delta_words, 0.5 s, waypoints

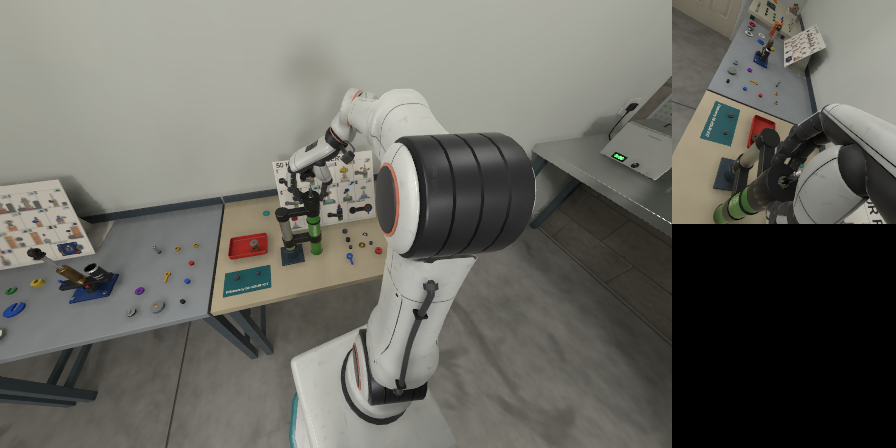R -82 468 545, 0 100 0, -99 0 11, 43, tips 16 31 176, 35 95 178, 8 97 178, -14 61 79, -31 59 72. Base. Head -23 48. Camera 1521, 0 74 67, 100 0 0

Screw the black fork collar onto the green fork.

R near 1 cw 1 open 3t501499500i500501500m500501500r499500499l501500500
